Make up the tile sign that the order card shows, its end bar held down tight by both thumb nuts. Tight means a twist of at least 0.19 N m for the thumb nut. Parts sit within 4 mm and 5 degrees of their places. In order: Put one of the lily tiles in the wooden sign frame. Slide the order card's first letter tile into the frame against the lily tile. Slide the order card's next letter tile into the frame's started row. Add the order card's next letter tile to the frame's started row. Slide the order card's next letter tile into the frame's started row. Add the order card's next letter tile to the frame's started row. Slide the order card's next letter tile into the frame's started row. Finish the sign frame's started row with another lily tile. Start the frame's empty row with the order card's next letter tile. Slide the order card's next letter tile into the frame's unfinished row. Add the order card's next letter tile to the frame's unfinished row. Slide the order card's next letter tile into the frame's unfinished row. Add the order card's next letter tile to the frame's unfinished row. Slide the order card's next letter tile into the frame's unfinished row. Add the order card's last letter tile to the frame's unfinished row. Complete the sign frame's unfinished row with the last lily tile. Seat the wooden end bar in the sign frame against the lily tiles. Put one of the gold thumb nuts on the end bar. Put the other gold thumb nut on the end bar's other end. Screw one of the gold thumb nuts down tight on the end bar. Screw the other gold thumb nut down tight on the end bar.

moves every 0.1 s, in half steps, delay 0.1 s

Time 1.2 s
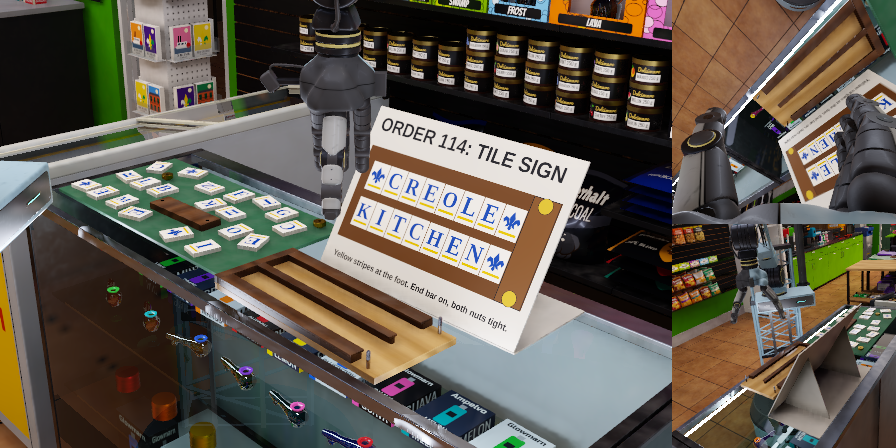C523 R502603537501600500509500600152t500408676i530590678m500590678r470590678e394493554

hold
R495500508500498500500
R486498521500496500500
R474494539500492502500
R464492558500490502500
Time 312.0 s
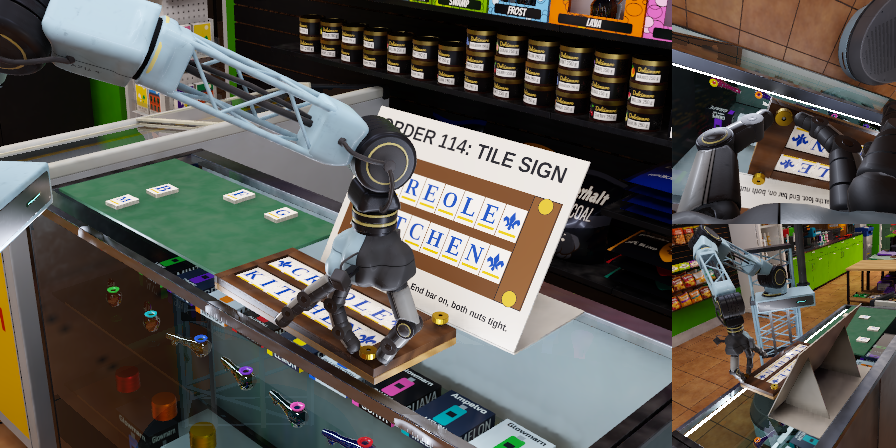C523 R514655515499600501416498554026t500474676i530625657m500524678r470624657e410539496

Rt500504500m500496500
Rt500499500m500496500
Rt500501500m500500501
Rt500503499i500498502m500496498r500498501
Rt500507498i500494505m500491497r500494505
Rt500509497i500493506m500488495r500493506
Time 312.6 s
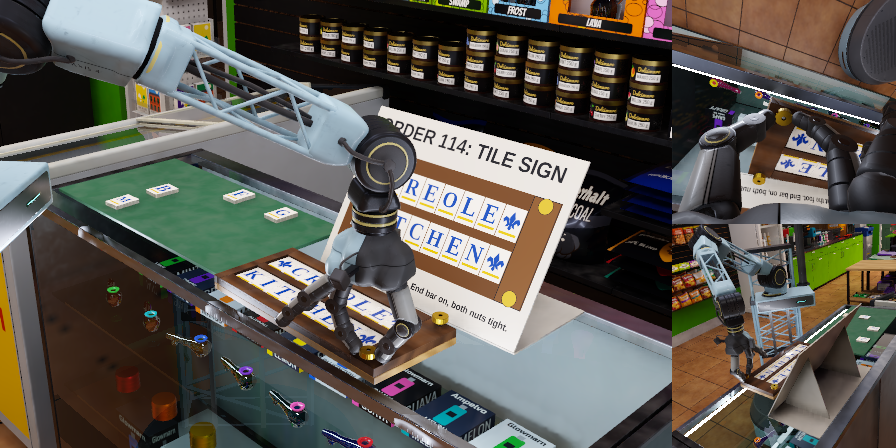C523 R514655515499600501416498554020t500477676i530624658m500520678r470623659e410538496

R500500500i500492506r500492506
Ri500492506m500488496r500492506
Rt500508497i500492506r500492506
Ri500492505r500492505
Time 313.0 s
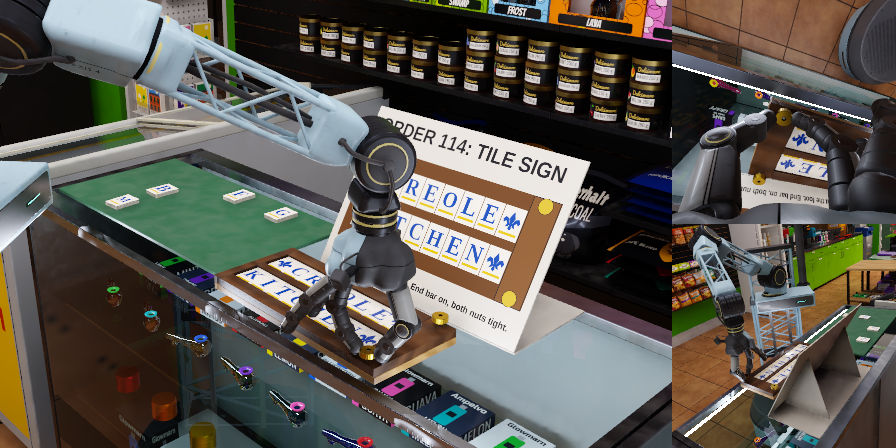C523 R514656515499600501416498554018t500478675i530613666m500520677r470612667e410539496

Ri500492505r500492505
Ri500492505r500492505
R500500500500504500500i500492505r500492505
R500500500500534500500i500492504r500493504
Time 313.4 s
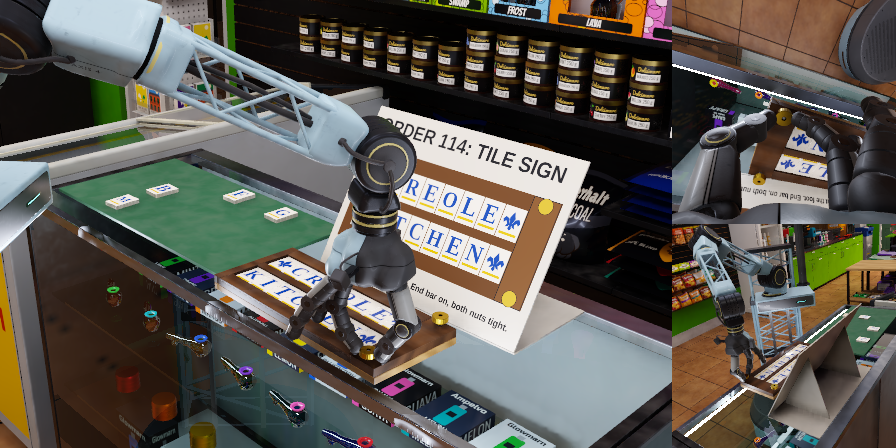C523 R514656515499600501416498554018t500478675i530605671m500520677r470604672e410539496

R500498502500570500500t500508498i500493504r500496502e504482519
R500498502500592500500i500494503r500498501
R500500500500596500500
R500500500500596500500r500498501
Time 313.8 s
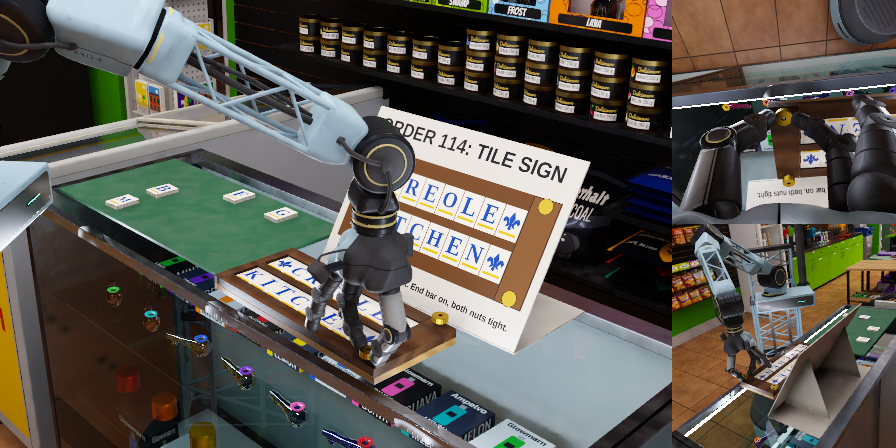C523 R514656515499600502451498587018t500478676i530596676m500519677r470599675e411535499

R502500502500596500500
R500498502500598500500e508474535
R500500502498600500500
R500500500498600500500
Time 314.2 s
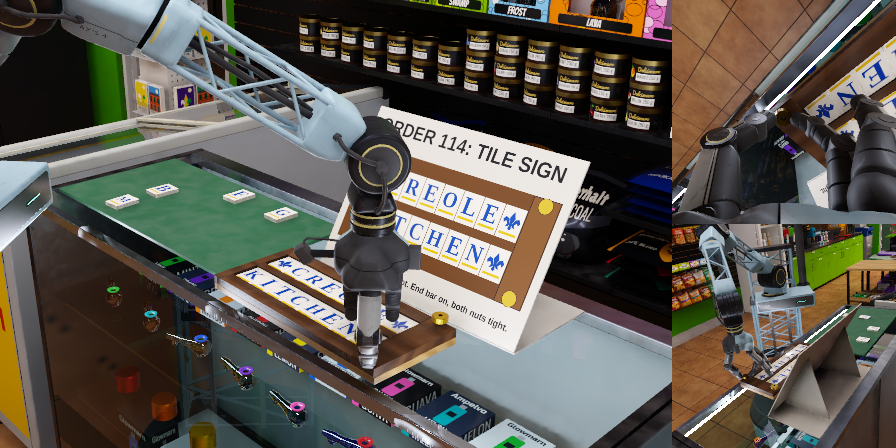C523 R514655515500600502518498598018t500478676i530595676m500519677r470597676e413530507

R500500500500600500500
R502500500500600500500e510480537
R502500500500600500500
R502498500500600500500
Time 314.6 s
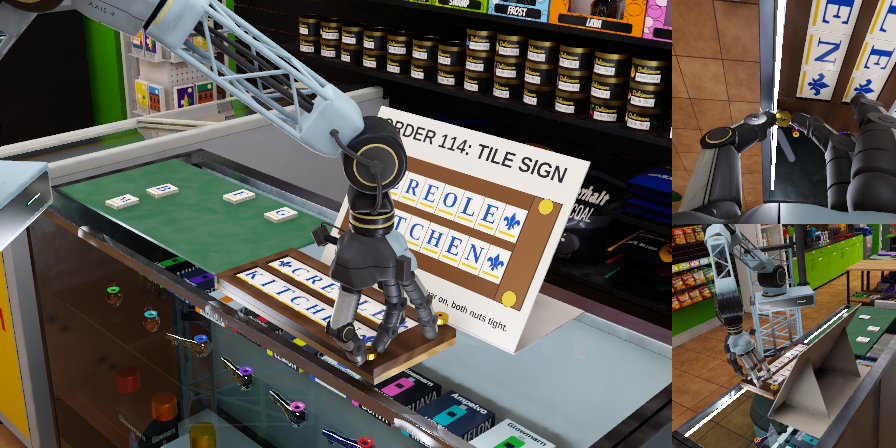C523 R514656515501600501577498564018t500477676i530595676m500519677r470597676e415525515

R500498500500600500500
R502500500498600500500
R502500500498598500500
R502498500498598500500e512488541
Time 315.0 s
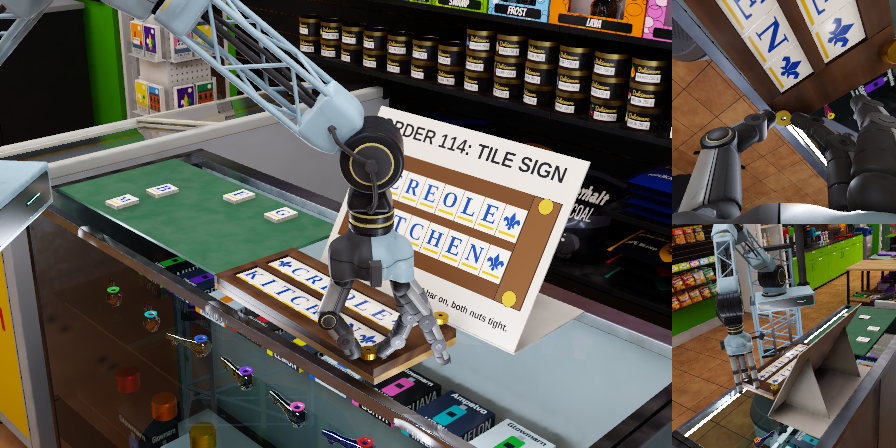C523 R514656515501600500600499498018t500477676i530595676m500519677r470597676e418521524

R500500500500600500500
R500500500500602500500
R502498500498604500500
R502498500498604500500
